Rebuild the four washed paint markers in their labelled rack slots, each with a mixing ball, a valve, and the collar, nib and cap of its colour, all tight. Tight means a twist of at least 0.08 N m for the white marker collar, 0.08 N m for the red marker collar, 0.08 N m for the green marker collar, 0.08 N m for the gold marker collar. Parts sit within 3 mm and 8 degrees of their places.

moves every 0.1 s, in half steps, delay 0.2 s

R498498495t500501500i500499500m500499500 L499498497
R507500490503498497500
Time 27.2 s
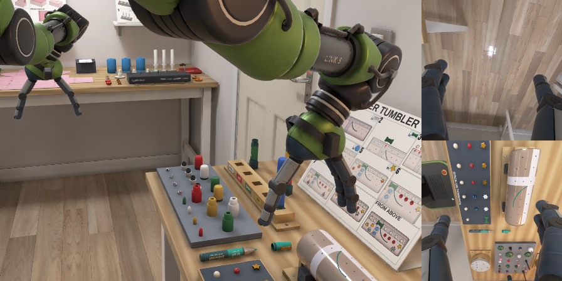C519 R538579401500600500593500536126t500425646i512574647m488574647e496497348 L395578532500600500407500464126t500575645i512426647m488426647e405522451

R521504483509496495500
R534508473511494494500t500502501i500499501m500499501
R542508468514492493500t500506502i500496501m500496501
R548510464515490491500t500503501i500498501m500498501
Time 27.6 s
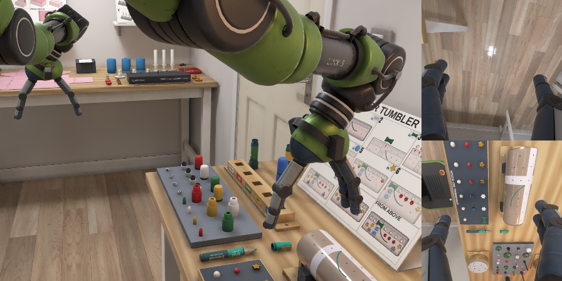C519 R541579399501600502593498537126t500426646i512572647m488572647e496499347 L395579532500600500407500464126t500575645i512426647m488426647e405521452

R553510460516488489500t500509503i500493502m500493502
R552512455516488489500t500498499i500501499m500501499
R554512452516486488500t500506501i500495501m500495501
R556512448516486488500t500498497i500501498m500501498
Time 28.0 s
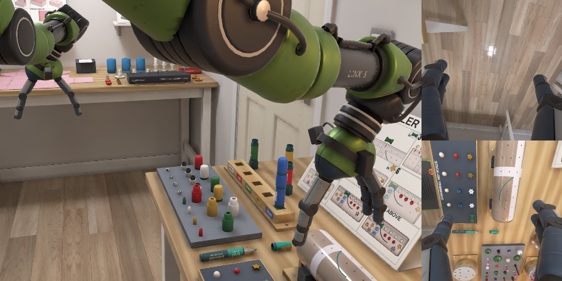C519 R550581394506599511590490542119t500432648i512568648m488568648e498502341 L395578532500600500407500464126t500575645i512426647m488426647e405521452

R556512442515484487500t500501500i500499500m500499500
R556510437513482486500t500508501i500494501m500494501
R556508433514480484500t500500499i500501500m500501500
R554506427514480484500t500506501i500496501m500496501
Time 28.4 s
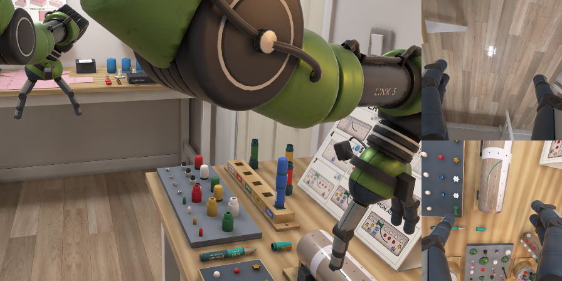C519 R560584385511597521585480549118t500433647i512567648m488567648e499507334 L395578532500600500407500464126t500575645i512426647m488426647e405521452

R553504423512480483500t500497498i500501498m500501498
R552504416510478482500t500501498
R552504411507478484500t500500498i500500498m500500498
R549506408505476483500t500502499i500497499m500497499
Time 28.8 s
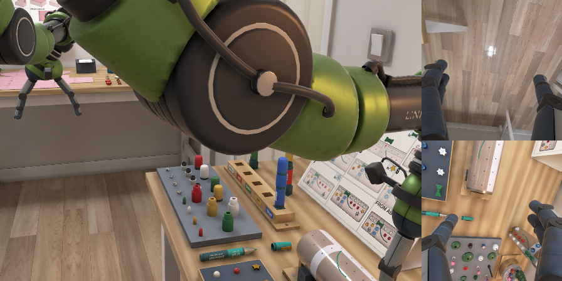C519 R570585374517594531576468557110t500437647i512564648m488564648e499512325 L395578532500600500407500464126t500575645i512426647m488426647e405521452

R545504406505476483500t500503500i500496500m500496500
R539506401503474484500t500504500i500495500m500495500
R536506398501474483500t500506501i500496501m500496501
R529504395498474484500t500512501i500491501m500491501
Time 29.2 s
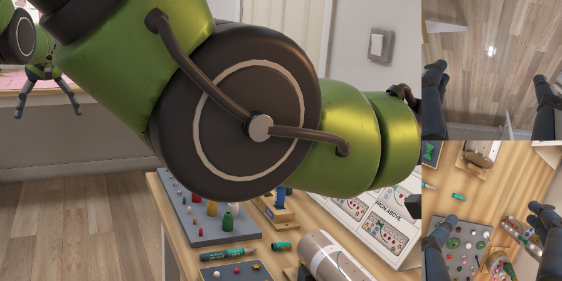C519 R579586358521590537563458566106t500439645i512562647m488562647e499516317 L395578532500600500407500464126t500575645i512426647m488426647e405521452

R523502392496474485500t500503500i500498500m500498500
R514502388493474486500t500507500i500494500m500494500
R509502384493472486500t500499499i500499499m500499499
R501502383490472487500t500500499i500497499m500497499
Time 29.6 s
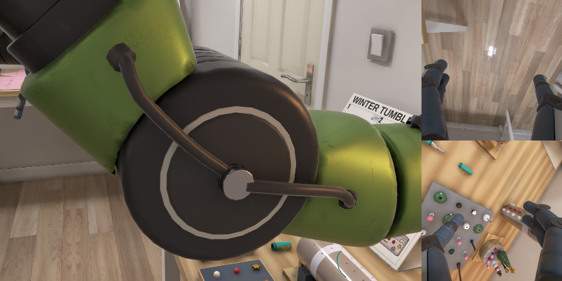C519 R584587340523589540548454575092t500447646i512556647m488556647e497520308 L395578532500600500407500464126t500575645i512426647m488426647e405521452

R497500383490472489500t500504500i500497500m500497500
R489498381486474492500t500513500i500491501m500491501
R485498380485474494500t500504500i500497500m500497500
R480498377484474493500t500508500i500492500m500492500
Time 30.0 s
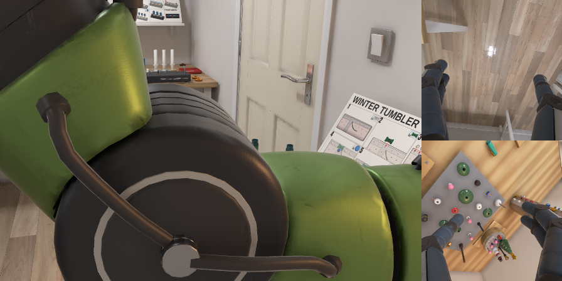C519 R585587320523589539531455584086t500449646i512552647m488552647e493524301 L395578532500600500407500464126t500575645i512426647m488426647e405521452

R475502378483474495500t500497500i500498500m500498500
R468502379482476496500
R465498382481476498500t500498500i500499500m500499500
R460496386480478500500
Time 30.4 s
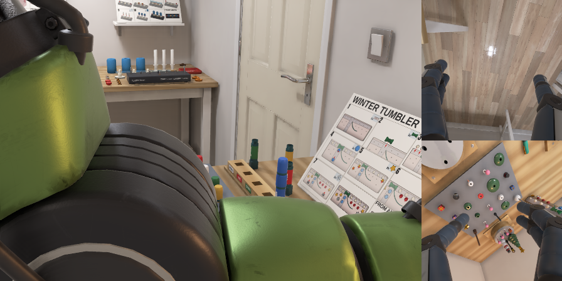C519 R581587300520592534515463592073t500455646i512546647m488546647e487528294 L395578532500600500407500464126t500575645i512426647m488426647e405521452

R457494389479478502500i500500499m500500499
R453494394479480504500t500502500i500499500m500499500
R451494398480480506500t500510500i500493500m500493500
R453492403480482506500t500502500i500498500m500498500
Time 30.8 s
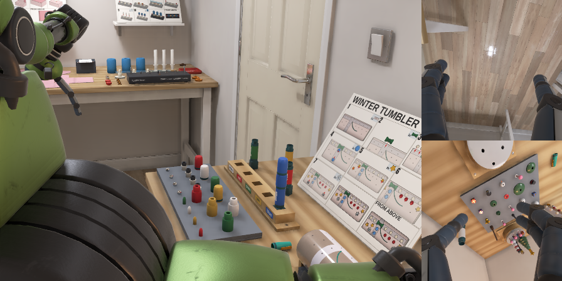C519 R575586280516595526502474596074t500454646i512545647m488545647e481531289 L395578532500600500407500464126t500575645i512426647m488426647e405521452

R453494407480484506500t500510499i500491500m500491500
R454492412482484507500t500500499i500499500m500499500
R451492417481486509500t500501500
R453490423483486508500i500500499m500500499
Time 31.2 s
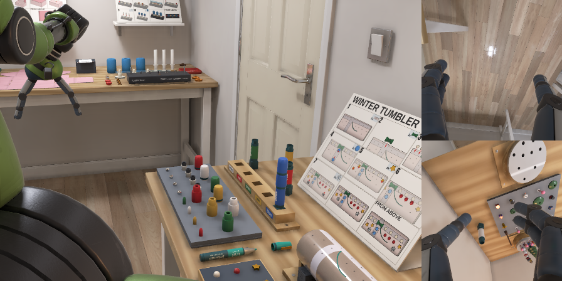C519 R566585263510598515492485599062t500461645i512540647m488540647e475534286 L395578532500600500407500464126t500575645i512426647m488426647e405521452

R451490428483488508500i500499500m500499500
R453488433485488509500m500498500
R456488441485490509500t500501500
R465492454488492508500i500499500
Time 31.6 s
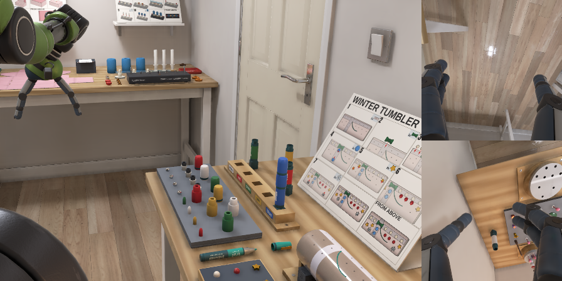C519 R558584250504600506485495599062t500460646i512539646m488539646e470535284 L395578532500600500407500464126t500575645i512426647m488426647e405521452

hold
R491498490
Rt500499500
hold
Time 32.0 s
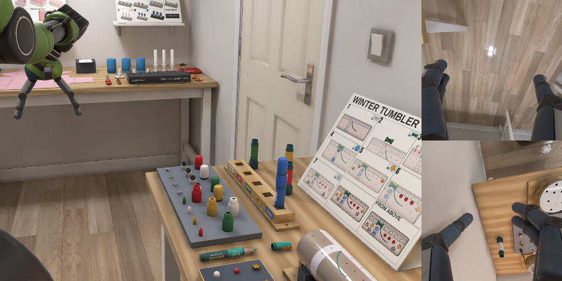C519 R553583243500600500480500598059t500462646i512538647m488538647e467536284 L394578532500600500407500464126t500575645i512426647m488426647e405521452

Rt500498500
B503500500
B511501500
R502500496 B521502500
Rt500498499 B532503499
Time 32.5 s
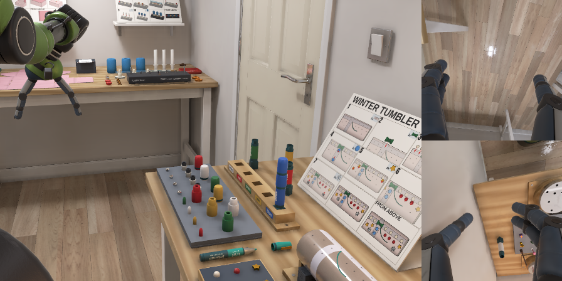C519 R553582243500600499480500598059t500462646i512538646m488538647e467536284 L395578532500600500407500464126t500575645i512426647m488426647e405521452

Rt500499500 B541504499
Rt500501500 B548505499
Rt500501500 B551505500
B553505500
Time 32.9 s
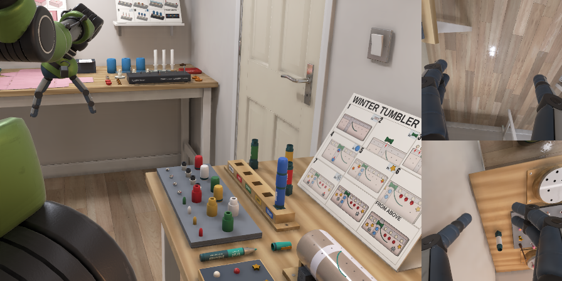C519 R563582248500600500481500598061t500460645i512538646m488538647e479536289 L406578537500600500407500464126t500575645i512426647m488426647e417521458

B553505499
B550504499
B545504499
B538503499
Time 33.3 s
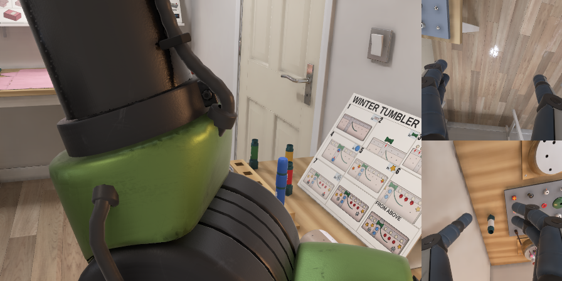C519 R585582258500600500481500598060t500461645i512538646m488538647e499536300 L428578548500600500407500464126t500575645i512426647m488426647e437521468

B529503499
B519502500
hold
hold
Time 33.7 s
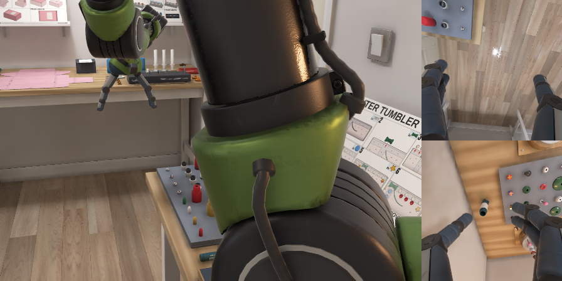C519 R600583265499600500481500598060t500461645i512538646m488538647e514536307 L444579555499600500407499464126t500575645i512426647m488426647e453521475

hold
hold
hold
hold
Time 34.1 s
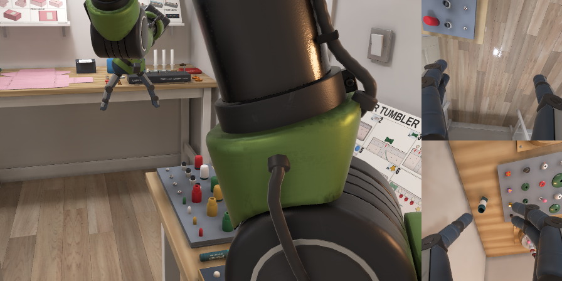C519 R600582266500600500481500598060t500461645i512538646m488538647e515536308 L444578556500600500407500464126t500575645i512426647m488426647e454521476

hold
hold
hold
hold
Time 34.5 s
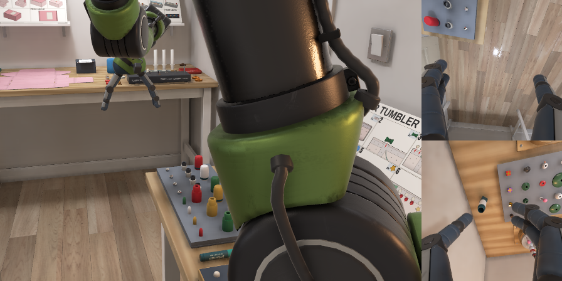C519 R601583266500600500481500598060t500461645i512538646m488538647e516536308 L445579556500600500407500464126t500575645i512426647m488426647e455521476

hold
hold
L501498498
R501504498500504500500t500501500i500499500m500499500
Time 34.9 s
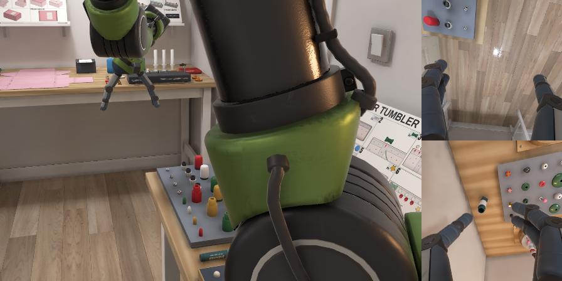C519 R601582266500600500481500598060t500461645i512538646m488538647e515536308 L444578556500600500407500464126t500575645i512426647m488426647e454521476

R502508494500512500500
R506516492500520500500t500502500
R510520491500526500500t500506500i500495500m500495500
R513526490500532500500t500502500i500499500m500499500
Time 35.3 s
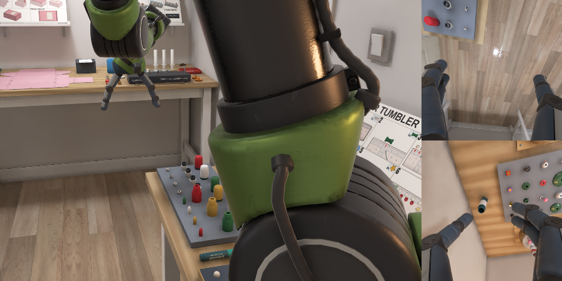C519 R601583266500600500483500599059t500461645i512538646m488538647e516536307 L445578556500600500407500464126t500575645i512426647m488426647e454521476

R516530489500538500500t500508499i500493499m500493499
R516534487500540500500t500501500i500499500m500499500
R516536487500542500500t500505500i500496500m500496500
R516536487500542500500t500499501i500499501m500499501
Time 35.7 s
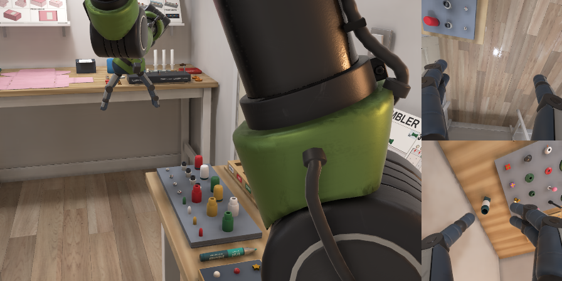C519 R604587264500600500502500600052t500465645i512535646m488535646e521534306 L445578556500600500407500464126t500575645i512426647m488426647e454521476

R516536487501542498500i500499500m500499500
R516534489501540498500t500499500i500498500m500499500
R514532488500538500500
R513528490500534500500t500502500i500499500m500499500
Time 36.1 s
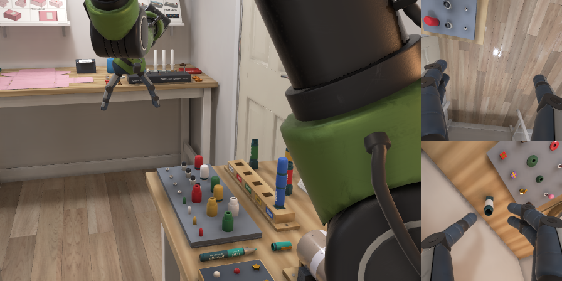C519 R607594263500600500527500596047t500468646i512532647m488532647e529531304 L445578556500600500407500464126t500575645i512426647m488426647e454521476

R510524491500530500500t500506499i500497499m500496499
R508518492500522500500t500502500i500499500m500499500
Rt500499500m500499500
Rt500498500
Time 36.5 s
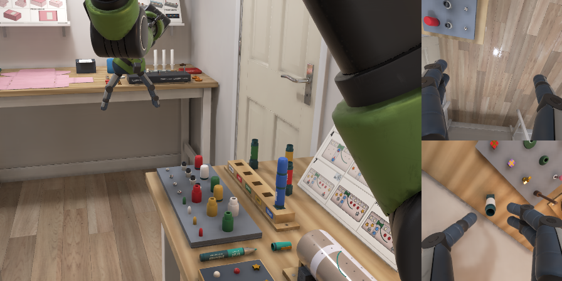C519 R609599261500600500546500589044t500469645i512531646m488531646e536526301 L445578556500600500407500464126t500575645i512426647m488426647e454521476

hold
hold
hold
R499510497
R499522497
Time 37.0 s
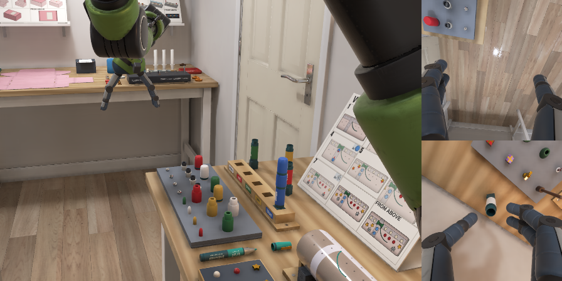C519 R610600260500600500551500586044t500469645i512530646m488530646e538525300 L445578556500600500407500464126t500575645i512426647m488426647e454521476

R500534496500502500500
R501540494
R499544493
R499544493
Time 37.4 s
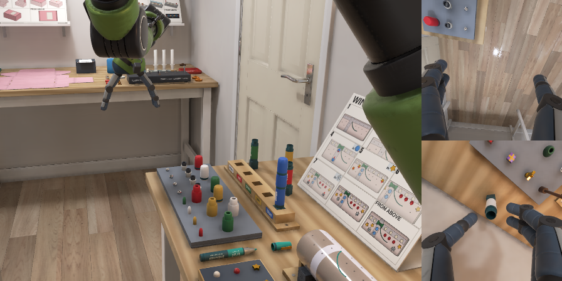C519 R610604260500600500551500586044t500469645i512530646m488530646e540524300 L445578556500600500407500464126t500575645i512426647m488426647e454521476

R499540493
R498534495
R499522497
hold
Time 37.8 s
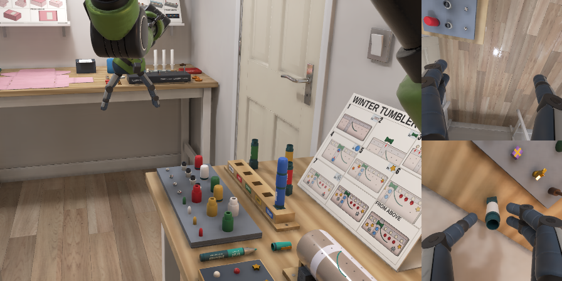C519 R610612259500600500552500586044t500469645i512530646m488530646e544521298 L445578556500600500407500464126t500575645i512426647m488426647e454521476

hold
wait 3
R496498498
R494498498
hold
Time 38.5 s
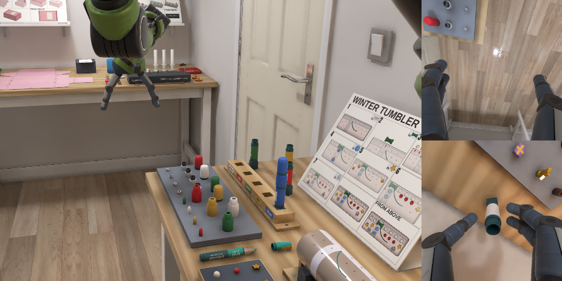C519 R610614259500600500552500586044t500469645i512530646m488530646e546519297 L445578556500600500407500464126t500575645i512426647m488426647e454521476

hold
hold
Rt500504500i500496500m500496500
Ri500495500m500495500
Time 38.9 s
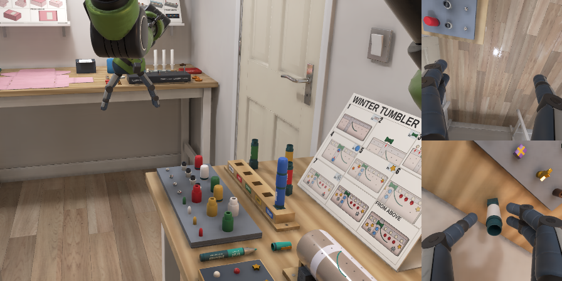C519 R610614259500600500552500586044t500469645i512530646m488530646e545520297 L445578556500600500407500464126t500575645i512426647m488426647e454521476

Rt500504500
Rt500504500i500495500m500496500
Rt500504500i500495500m500496500
Rt500504500m500496500
Rt500504500i500495500m500496500
Rt500504500i500495500m500496500
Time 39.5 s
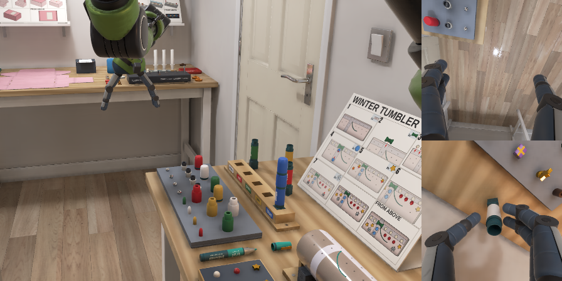C519 R610614259500600500552500586032t500475645i512524646m488524646e545520297 L445578556500600500407500464126t500575645i512426647m488426647e454521476

Rt500504500m500496500
Rt500504500i500495500m500496500
Rt500504500i500495500m500496500
Rt500504500m500496500
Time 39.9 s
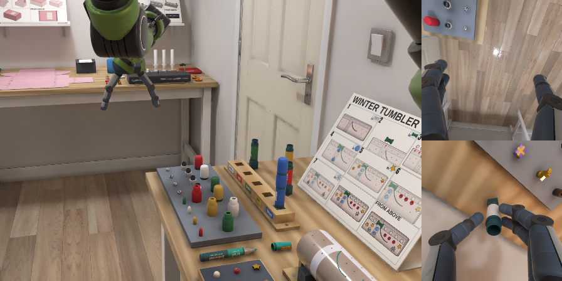C519 R610614259500600500552500586022t500480645i512518646m488520646e545520297 L445578556500600500407500464126t500575645i512426647m488426647e454521476

Rt500499500i500495500m500501500
Ri500495500
Ri500495500
Ri500495500
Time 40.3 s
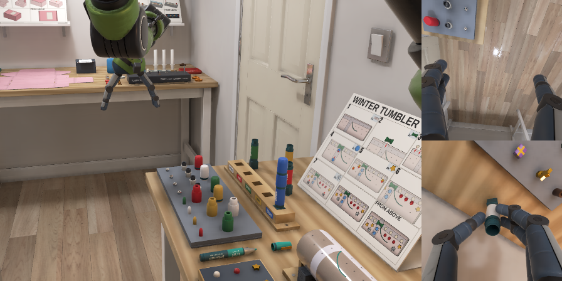C519 R610614259500600500552500586016t500482645i512514646m488518647e545520297 L445578556500600500407500464126t500575645i512426647m488426647e454521476

Ri500495500
Ri500495500
R498496499t500502500i500498499m500498500
R498486499t500506498i500497498m500496499
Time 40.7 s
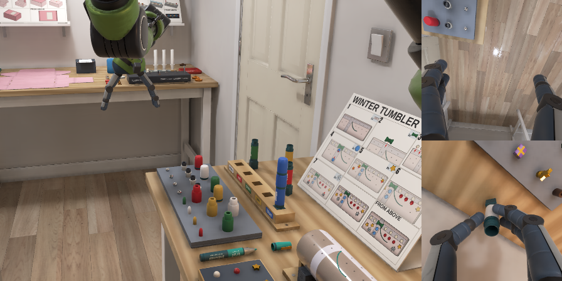C519 R610614259500600500552500586016t500480645i512509647m488519647e545520297 L445578556500600500407500464126t500575645i512426647m488426647e454521476

R498474499t500508497i500496497m500494498
R497460501t500507498m500494498
R497448503t500505499i500497499m500493498
R497438503
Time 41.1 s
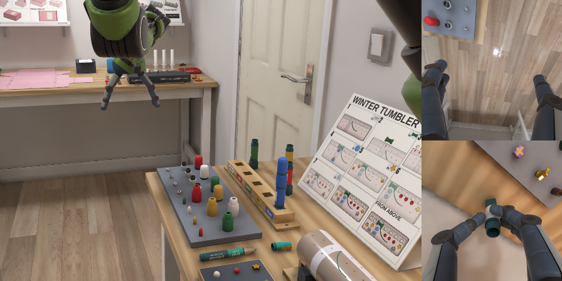C519 R610612259500600500552500586011t500483644i512505645m488518646e544521298 L445578556500600500407500464126t500575645i512426647m488426647e454521476

R495430502t500506498i500497499m500491497
R496422505500496500500t500508497i500497499m500490497
R494416508500490500500t500509496i500496498m500489496
R484414521500478500500t500510496i500496498m500487495
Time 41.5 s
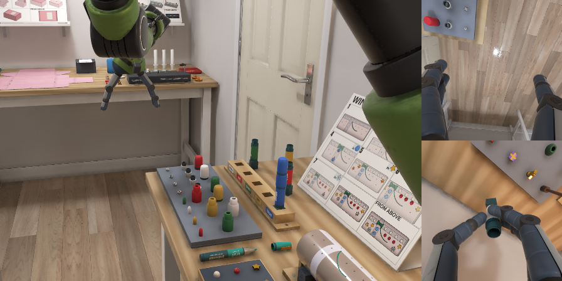C519 R610602260500600500552500586009t500484645i512503644m488518646e539525300 L445578556500600500407500464126t500575645i512426647m488426647e454521476

R470420533500468500500t500511495i500496498m500485494
R454434550502460501500
R443450561502456501500t500511496i500499500m500484494
R437466571500454500500t500510496i500497499
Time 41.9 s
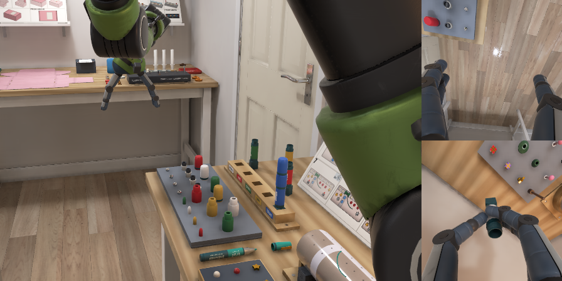C519 R608588263500600499542500591005t500486644i512499643m488518646e532529303 L445578556500600500407500464126t500575645i512426647m488426647e454521476

R433476575500454500500
R433484575500456500500
R434486572502456501500
R436488568502458501500
